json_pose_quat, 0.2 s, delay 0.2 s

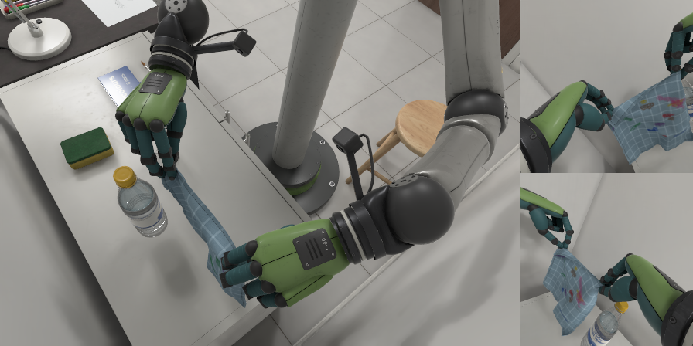R 656 204 251, 38 41 -83, 78 34 52, 0, tips 15 39 125, 24 48 125, 7 48 126, -10 43 56, -22 42 51. L 679 378 251, 44 -34 -83, -82 23 -52, 0, tips 16 -45 121, 23 -54 124, 6 -54 124, -10 -43 56, -22 -42 51. Camera 749 451 684, -38 -31 -87, -71 70 6
{"right": {"position": [0.656, 0.204, 0.251], "rotation": [0.059, 0.499, 0.816, 0.285], "gripper": 0.000, "thumb": [0.015, 0.039, 0.125], "index": [0.024, 0.048, 0.125], "middle": [0.007, 0.048, 0.126], "ring": [-0.010, 0.043, 0.056], "little": [-0.022, 0.042, 0.051]}, "left": {"position": [0.679, 0.378, 0.251], "rotation": [0.082, -0.557, 0.779, -0.277], "gripper": 0.000, "thumb": [0.016, -0.045, 0.121], "index": [0.023, -0.054, 0.124], "middle": [0.006, -0.054, 0.124], "ring": [-0.010, -0.043, 0.056], "little": [-0.022, -0.042, 0.051]}}

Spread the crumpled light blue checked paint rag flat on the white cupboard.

{"right": {"thumb": [0.017, 0.057, 0.119], "index": [0.022, 0.042, 0.122], "middle": [0.005, 0.040, 0.122]}, "left": {"thumb": [0.016, -0.050, 0.119], "index": [0.022, -0.052, 0.123], "middle": [0.006, -0.052, 0.122], "little": [-0.021, -0.041, 0.052]}}
